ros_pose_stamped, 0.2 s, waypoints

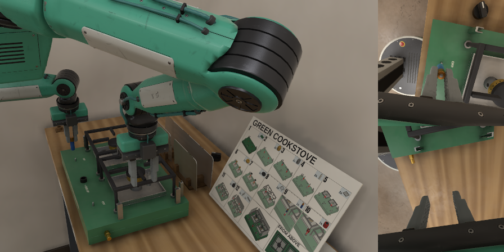R 301 -214 232, 0 0 -100, 100 -4 0, 40. L 220 236 153, 1 17 -98, 100 -4 0, 13. Base. Camera 32 -901 717, 45 79 -42, 87 -48 3
right_pose: {position: {x: 0.3011, y: -0.2143, z: 0.2319}, orientation: {x: -0.722, y: -0.692, z: -0.001, w: 0.000}}
right_gripper: {position: 0.0399}
left_pose: {position: {x: 0.2197, y: 0.2360, z: 0.1534}, orientation: {x: -0.717, y: -0.692, z: -0.064, w: 0.059}}
left_gripper: {position: 0.0127}
base: {forward: 0.0000, left: 0.0000, turn_left: 0.000}

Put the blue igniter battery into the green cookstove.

right_pose: {position: {x: 0.3011, y: -0.2142, z: 0.2320}, orientation: {x: -0.722, y: -0.692, z: -0.001, w: 0.000}}
left_pose: {position: {x: 0.2191, y: 0.1984, z: 0.1550}, orientation: {x: -0.717, y: -0.691, z: -0.062, w: 0.059}}
left_gripper: {position: 0.0000}
base: {forward: 0.0002, left: 0.0001, turn_left: 0.000}
